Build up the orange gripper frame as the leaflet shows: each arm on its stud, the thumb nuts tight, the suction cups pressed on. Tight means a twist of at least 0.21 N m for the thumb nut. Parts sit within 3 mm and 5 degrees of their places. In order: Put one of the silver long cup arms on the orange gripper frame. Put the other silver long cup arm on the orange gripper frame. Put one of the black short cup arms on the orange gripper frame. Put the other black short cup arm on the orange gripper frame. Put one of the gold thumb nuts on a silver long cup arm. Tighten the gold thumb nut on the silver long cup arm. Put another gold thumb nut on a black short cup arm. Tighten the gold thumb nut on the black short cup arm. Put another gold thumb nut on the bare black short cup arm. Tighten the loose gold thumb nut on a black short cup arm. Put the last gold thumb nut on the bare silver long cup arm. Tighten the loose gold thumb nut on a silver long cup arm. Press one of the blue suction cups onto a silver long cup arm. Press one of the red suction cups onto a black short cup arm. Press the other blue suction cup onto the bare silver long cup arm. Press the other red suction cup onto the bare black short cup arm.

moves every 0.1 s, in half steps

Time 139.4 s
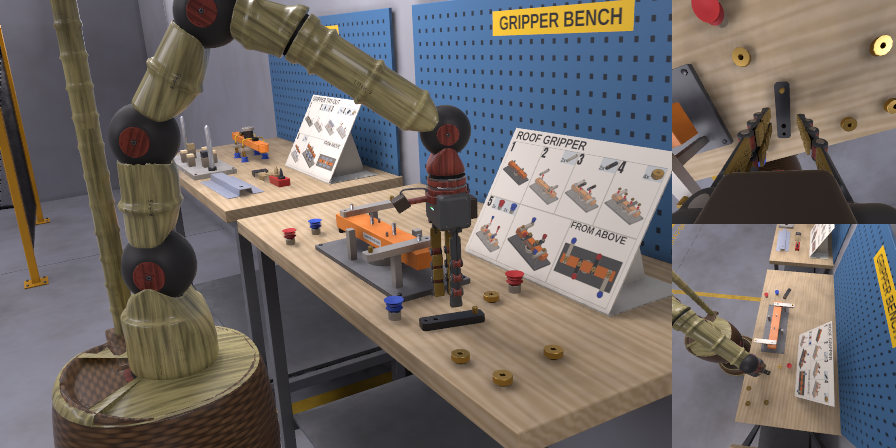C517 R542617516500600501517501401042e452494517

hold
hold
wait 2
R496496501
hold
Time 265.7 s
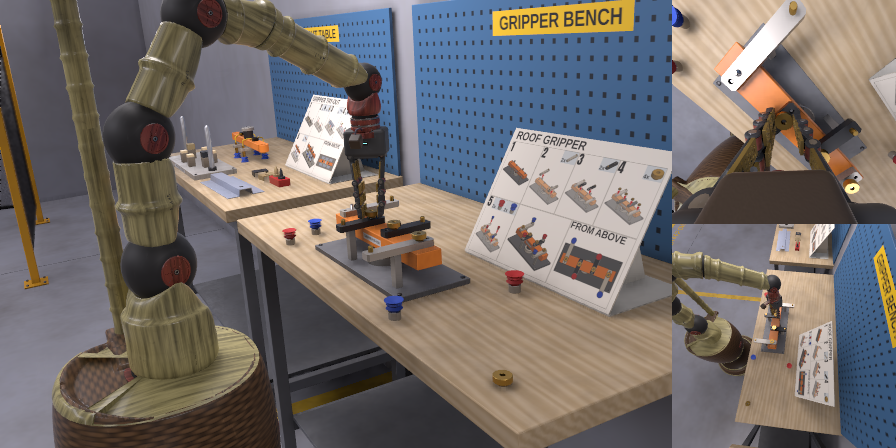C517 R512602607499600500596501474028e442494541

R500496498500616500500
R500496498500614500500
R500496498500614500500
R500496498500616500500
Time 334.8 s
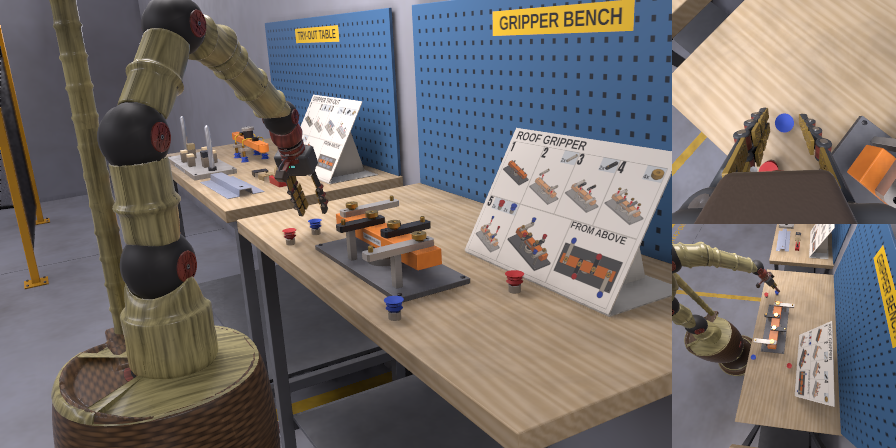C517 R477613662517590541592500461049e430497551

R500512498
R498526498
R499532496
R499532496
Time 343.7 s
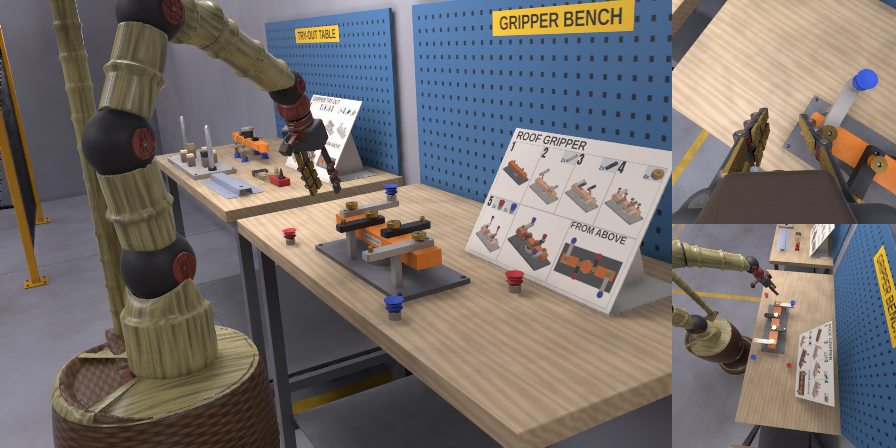C517 R483597643521591537588499452049e425491534

R396550504499480504500
R414552503500482502500
R435550503500486502500
R455542500500490502500
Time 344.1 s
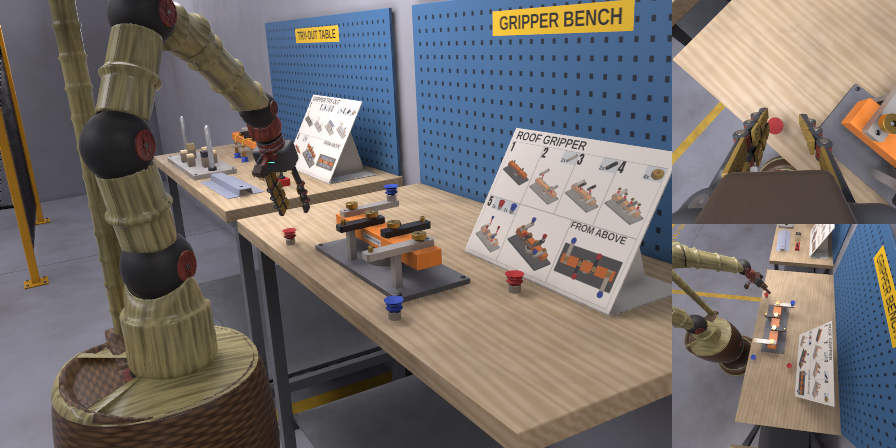C517 R465609645516591538593499464049e422493534

R476528500502494502500
R487516496
R494504497500498502500
R498498498
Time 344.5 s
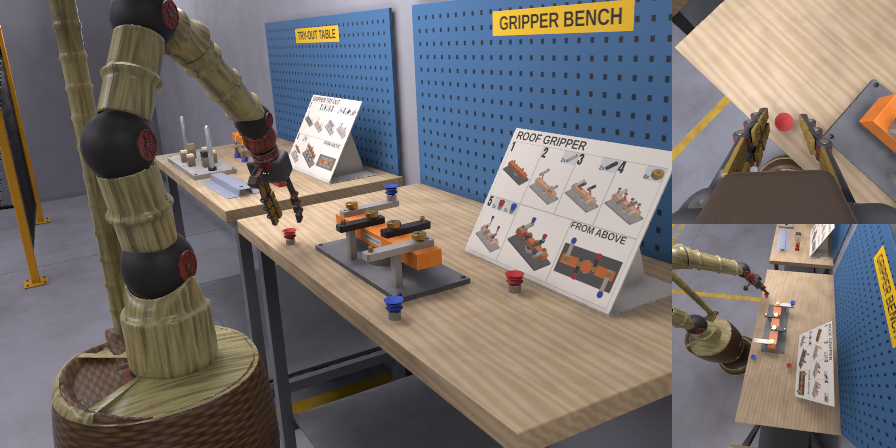C517 R461613645514591539594500466049e423493535

hold
hold
R498504498
R498514498
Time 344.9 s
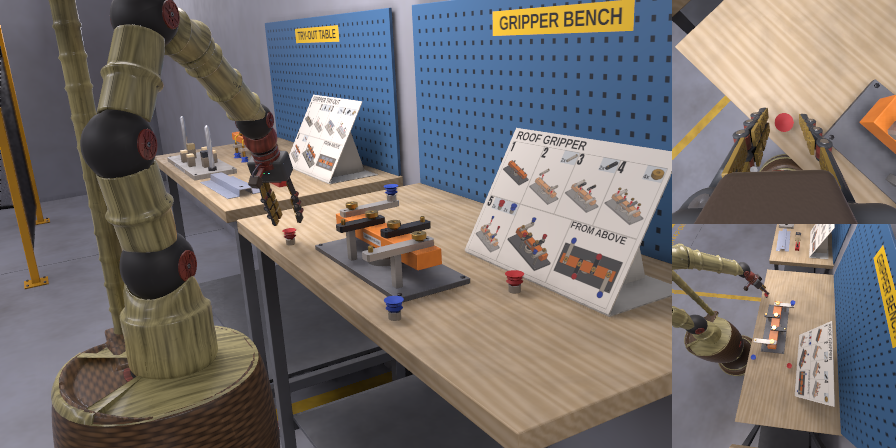C517 R461614645513591539594500467049e423493536

R498526498
R498532498
R499532496
R499524496
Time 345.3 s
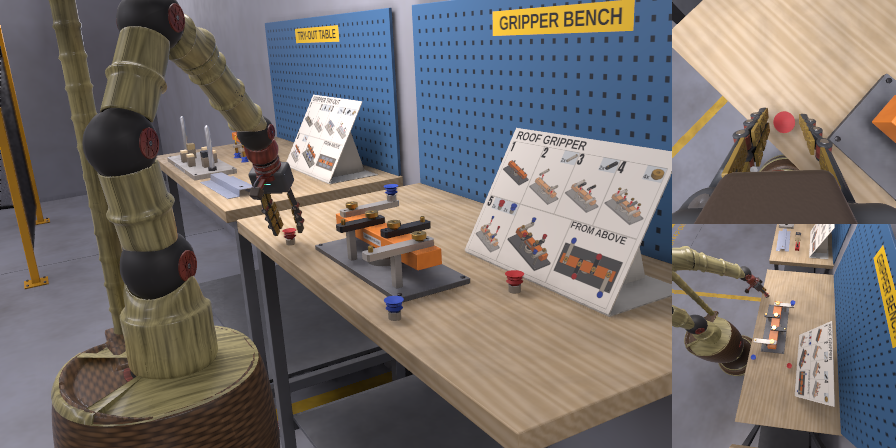C517 R461620645513591538594500467049e424495540

R498514498
R498508498
hold
hold
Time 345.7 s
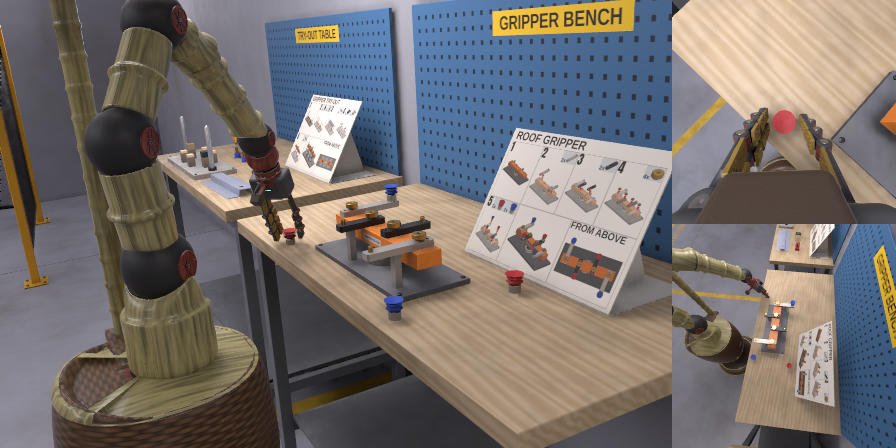C517 R461624645513591539594500467049e425496541

R500496498502500500472
hold
hold
hold
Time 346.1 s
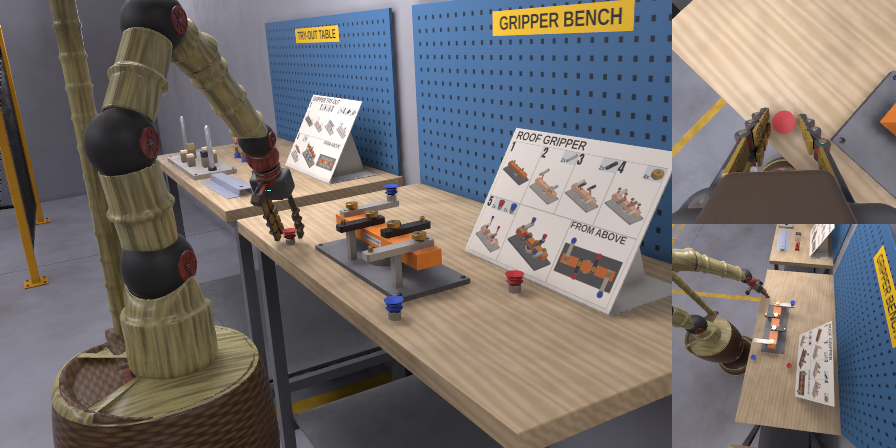C517 R461624645513591539594501466043e425496541

hold
hold
hold
hold
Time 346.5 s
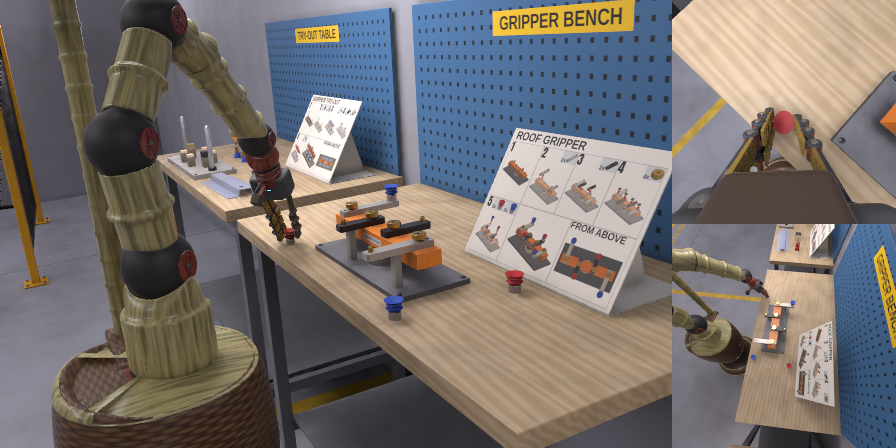C517 R461624645513591539594501467029e425496541

hold
R498492498
R498484498
R498470498
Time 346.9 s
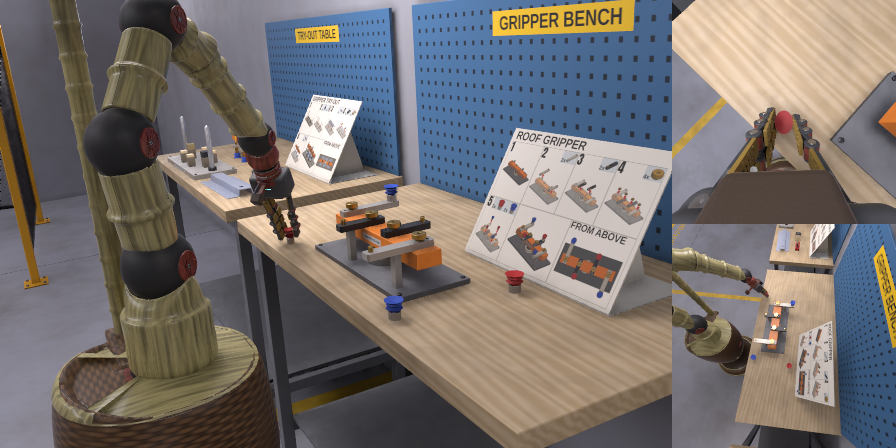C517 R461623645513591539594501467026e424495540

R499458496500500500494
R500448498
R500448498
R500460498
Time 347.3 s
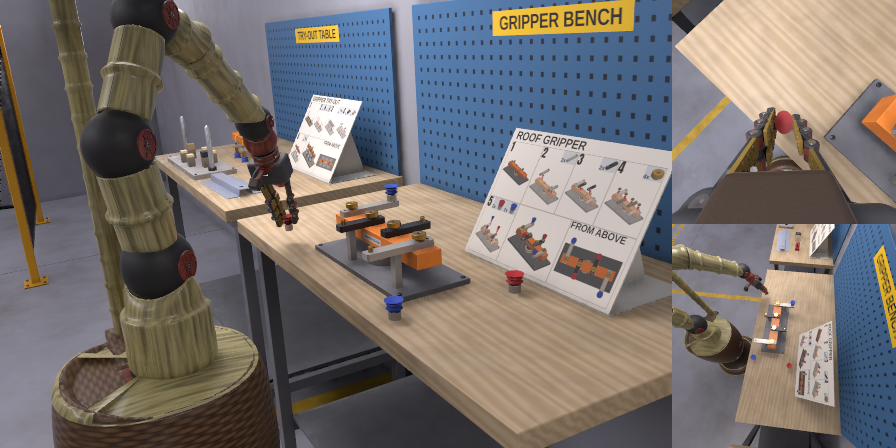C517 R461613645513591539594501467026e423493535

R500474498
R498486498
hold
hold
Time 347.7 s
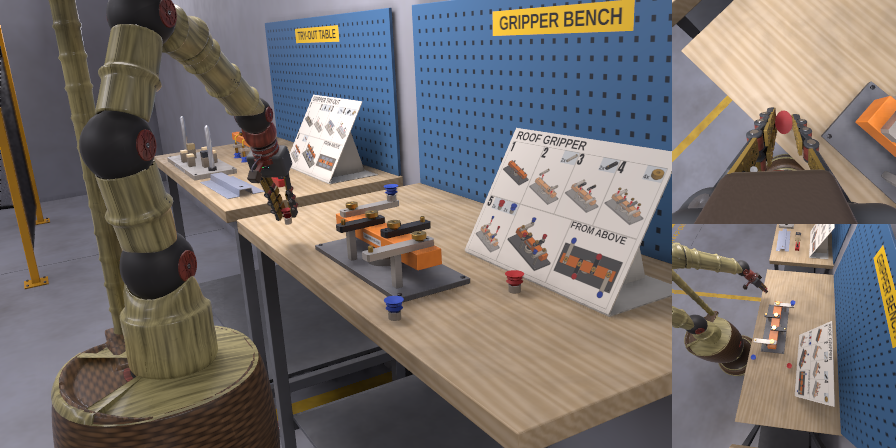C517 R461610645513591539594501467025e422493534

hold
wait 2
R507484493500502500500
R519470485500506500500
R535452472500510500500
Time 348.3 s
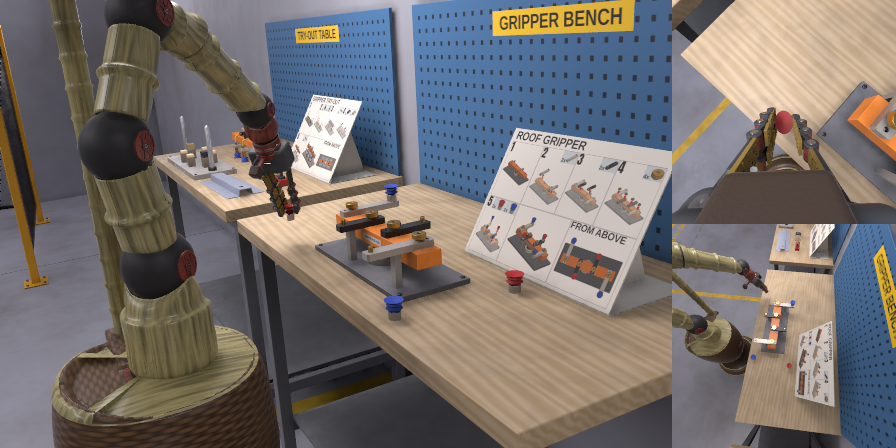C517 R464606643514591539593501464025e422492532

R554440461500514500500
R572436450500518500500
R583440441498522500500
R591450435498524500500
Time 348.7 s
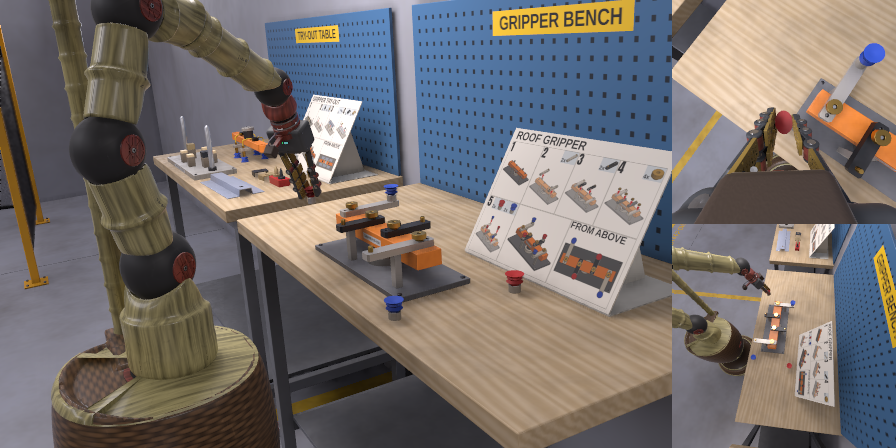C517 R480594632518591537587502451025e420490524

R595460433498526498500
R597468432500528498500
R598476428498528498500
R600486428498528498500
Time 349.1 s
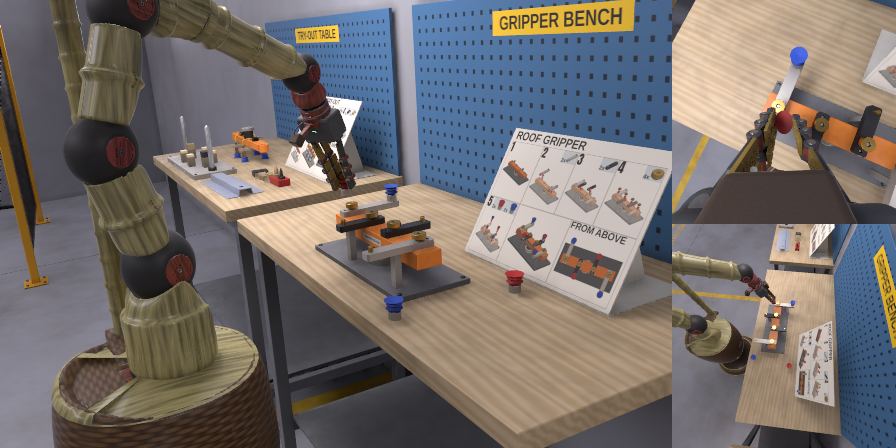C517 R501588617525591533576502436025e419489521

R600492428498528500500
R600498428500526500500
R600504428500526498500
R593510431498524498500
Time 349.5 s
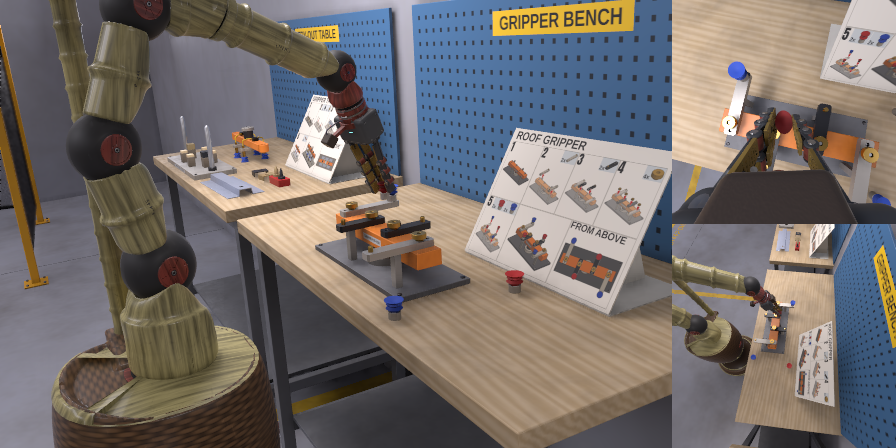C517 R522588603530591528563503422025e423490523

R584512438498522498500
R570516449498518498500
R554514459498514498500
R535512472498510498500
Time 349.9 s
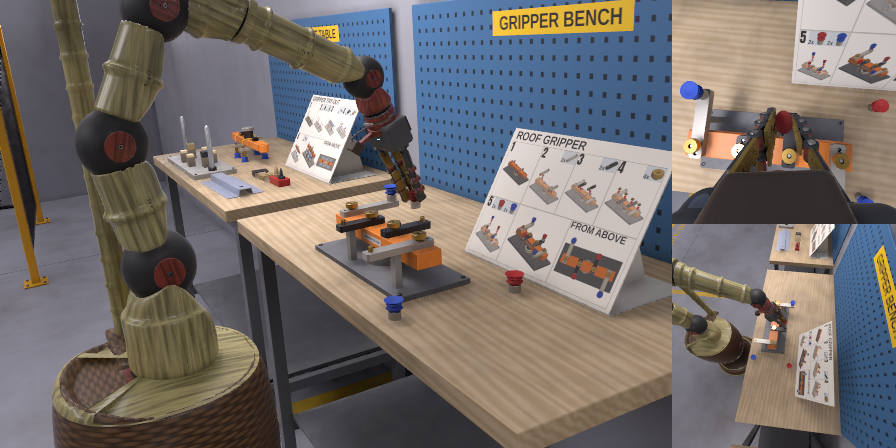C517 R536592593533591524553503415025e430490526

R522508481
R510502490500502498500
hold
hold
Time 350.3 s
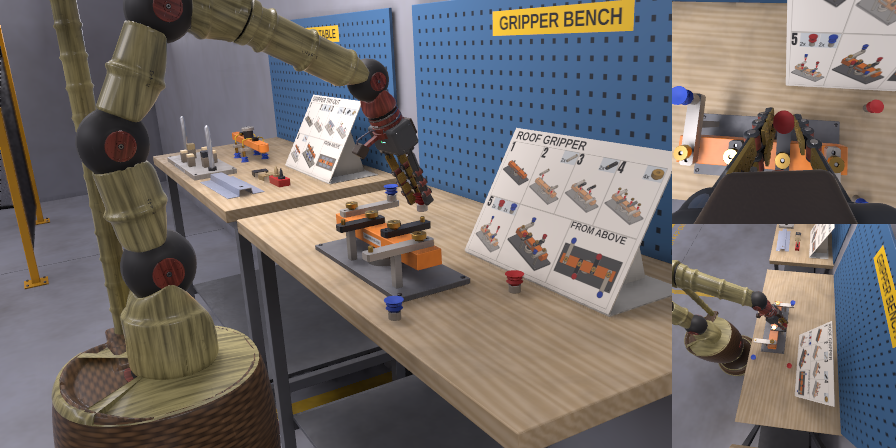C517 R538593591535591523552502414030e431491526

R498498498
hold
R498502498
R498508498
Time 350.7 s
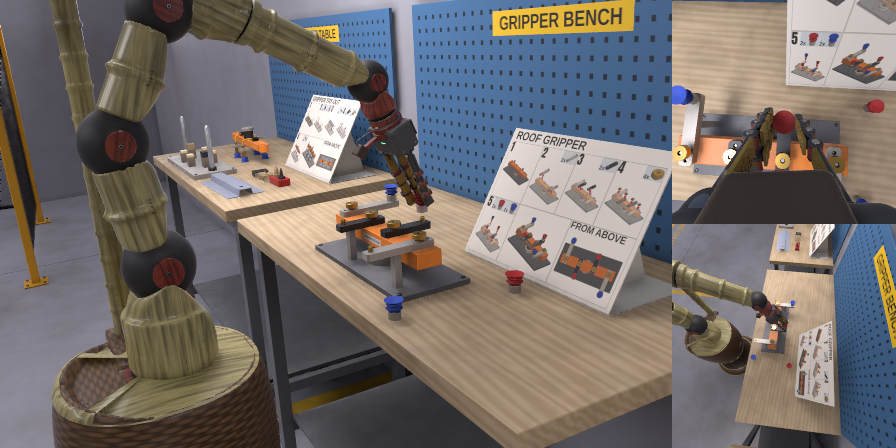C517 R538593592535591523552502414033e431491527

R500514498
R500518498
R498520498
R498520498
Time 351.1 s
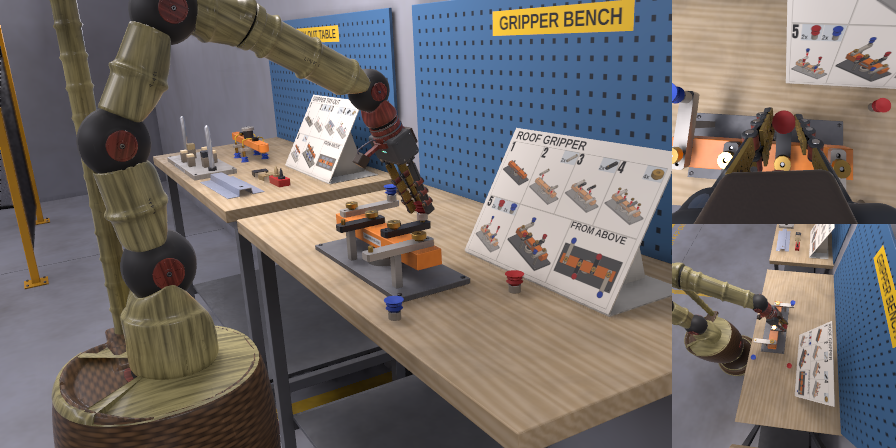C517 R538598592535591523552502414033e433492527

R498518498
R499518496
R499524496
R498526498
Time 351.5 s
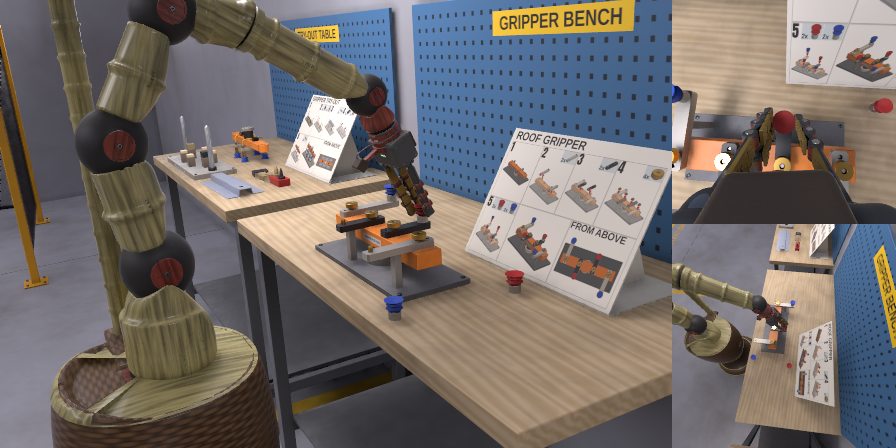C517 R538599592536590524552502414033e433492528

R498526498
hold
R498522498
R498516498
R498508498
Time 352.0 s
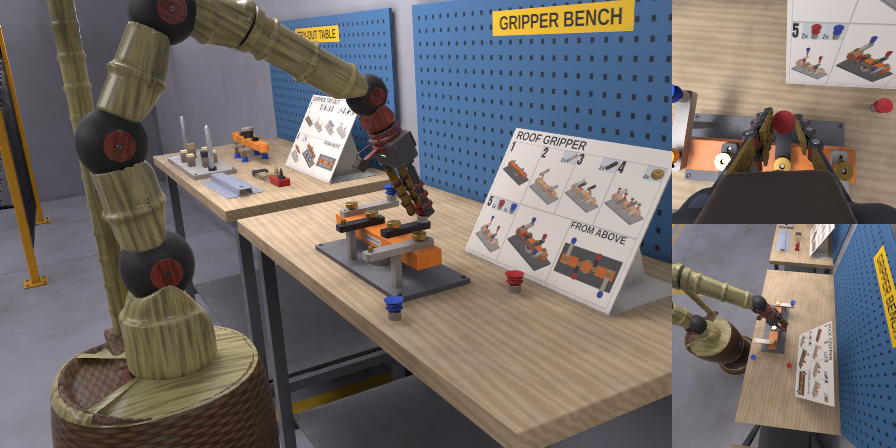C517 R538599592536590524552502414033e433492528

R498498498
R498494498
R498492498
hold
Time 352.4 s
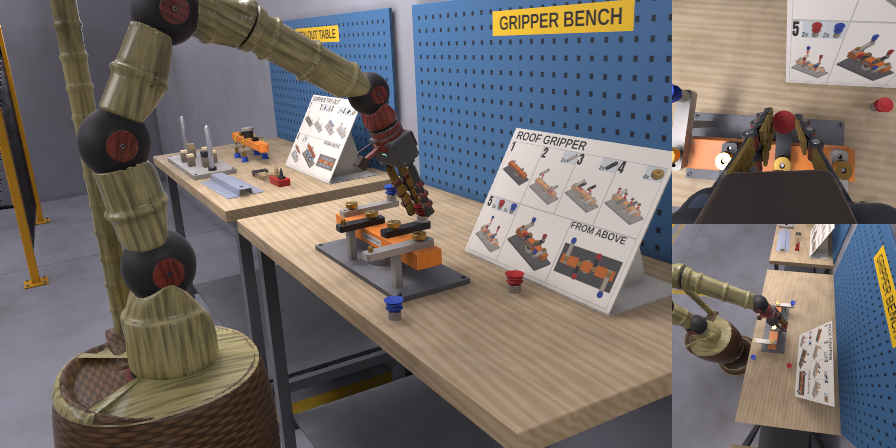C517 R538599592534591523552502414033e433492528

hold
R500490498500500500515
hold
hold
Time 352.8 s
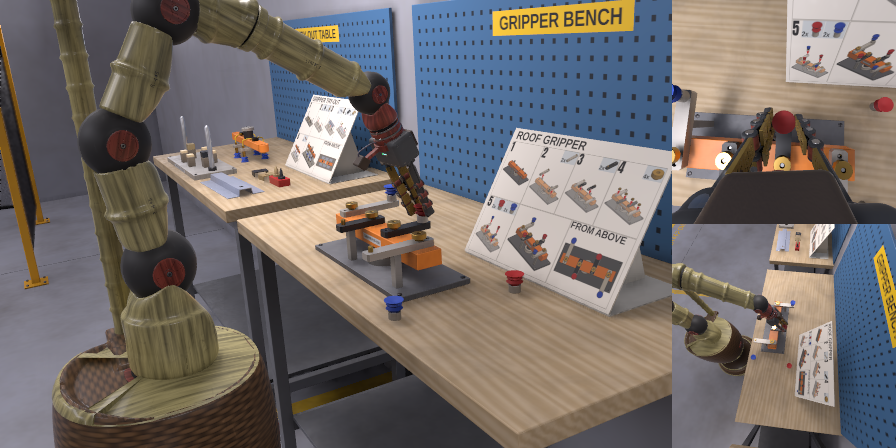C517 R539599592534591523552502415035e433492528

hold
R497498495
hold
hold
hold
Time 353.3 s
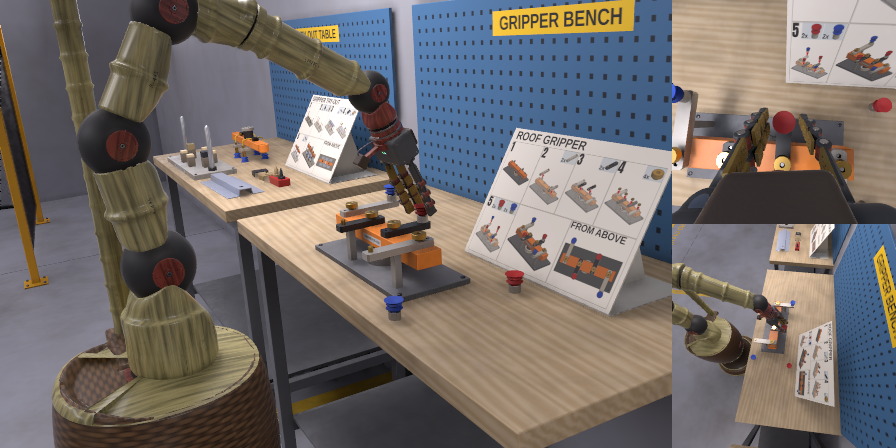C517 R538598592534591523552502415049e433492528

R498488498
R498474498
R495458483500502500500
R487446457500506500500
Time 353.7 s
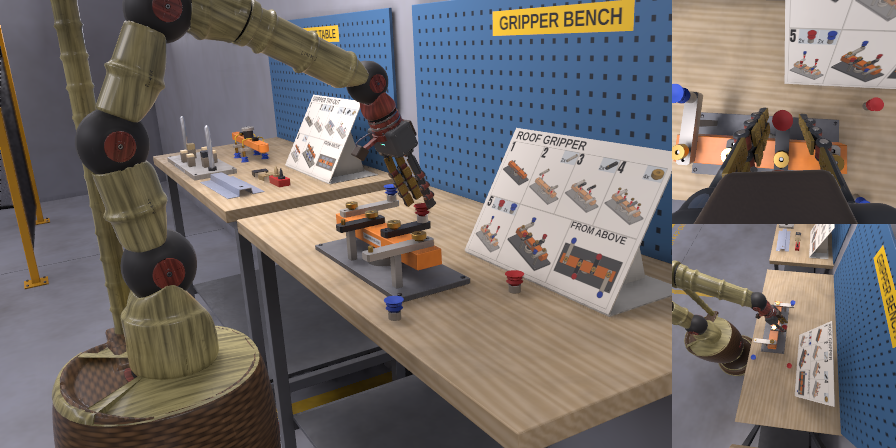C517 R538592589535591523551502414049e431491526

R476446427498510500500
R467460401496516501500
R463478388495520503500
R463492384497520504500
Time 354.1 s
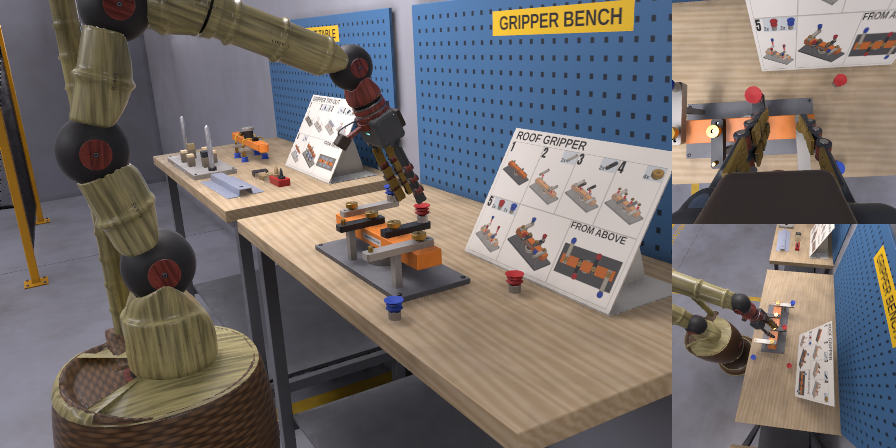C517 R530585568536592517540501408049e417489518

R464506382497522504500
R464518382495524503500
R463534388495524503500
R464548394497524504500
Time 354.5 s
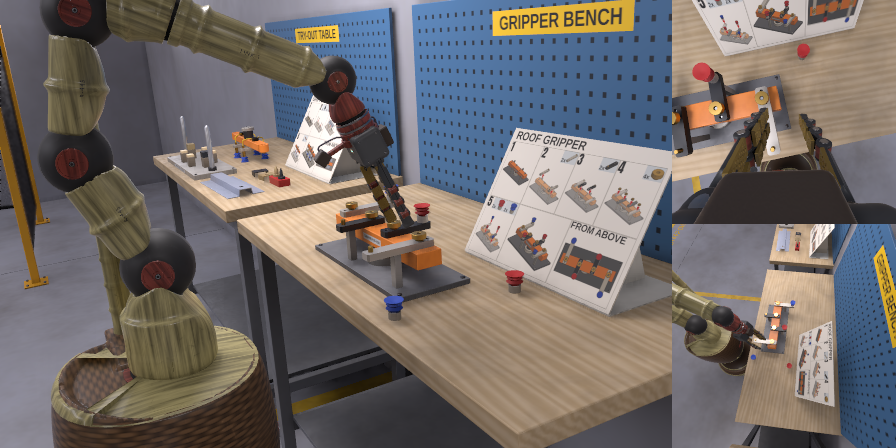C517 R523591544537592510524501403049e404490515

R468562405497522504500
R474574418497520504500
R478574437498516502500e507512507
R485566457498512502500
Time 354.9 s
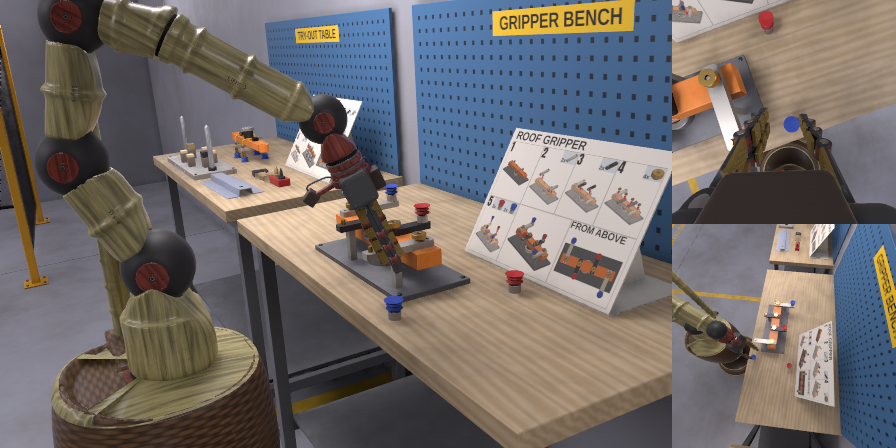C517 R517607529536593506512501401049e402492517

R488550474498508502500
R493532484
R495518491498502500500
R497506493
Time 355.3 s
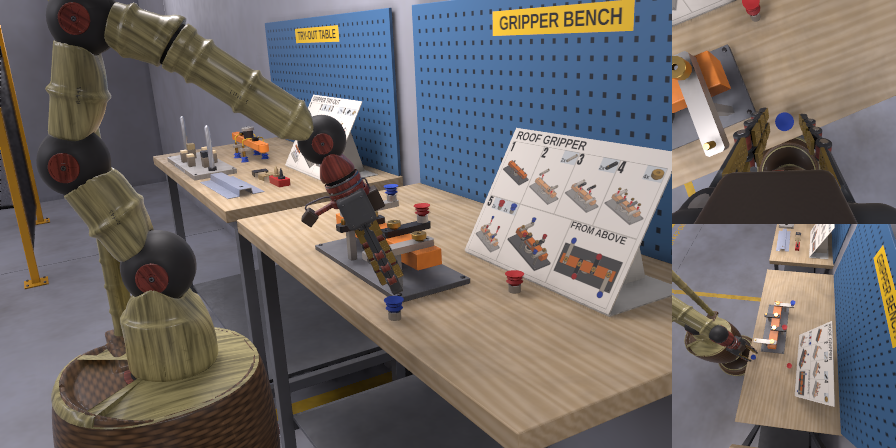C517 R517613526536593504509501400049e404493517

hold
R498498498
hold
hold
R498504500
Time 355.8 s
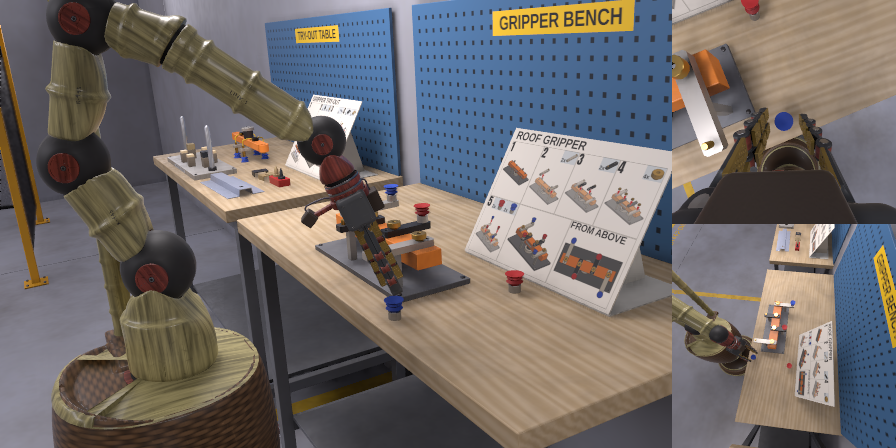C517 R516613526536593503509500400049e404493517

R498514500
R498526498
R500534498
R498532498
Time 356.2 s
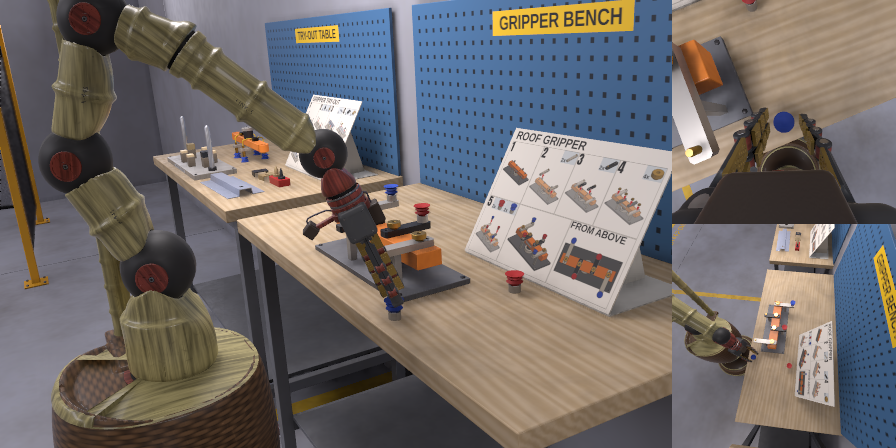C517 R517620526536593503509500400049e408493517

R498526498
R498516498
R498508500
R498502500
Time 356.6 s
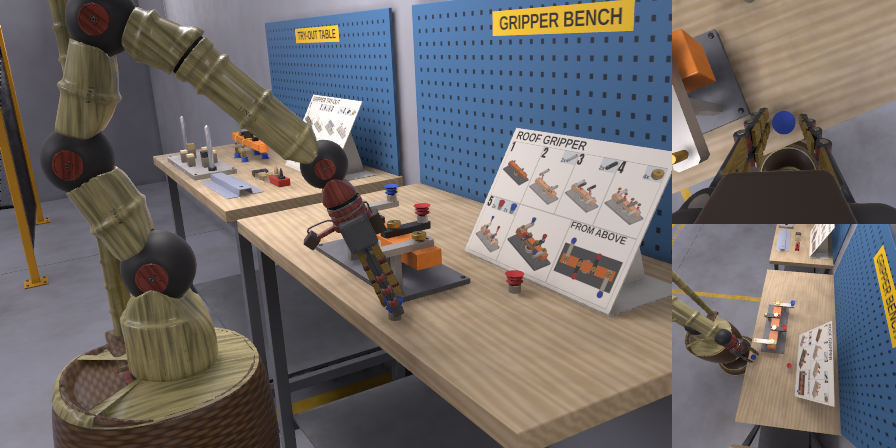C517 R517624526536593503509500400049e411494518

hold
R498498498
R498498498502500500472
hold
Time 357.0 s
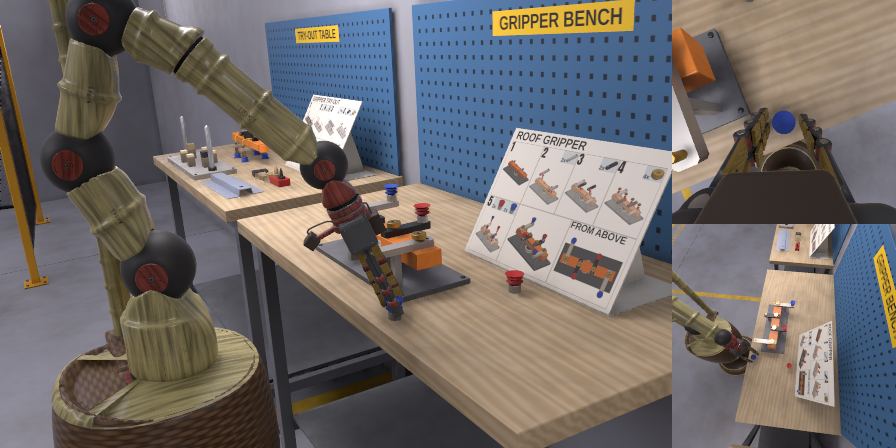C517 R516624526536593504509501400049e412494518

hold
hold
hold
hold
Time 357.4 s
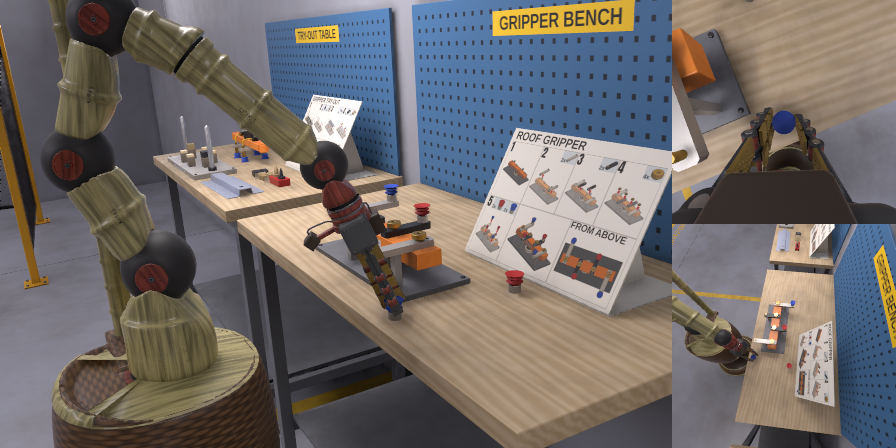C517 R516624526536593504509501400034e412494518

hold
hold
hold
hold
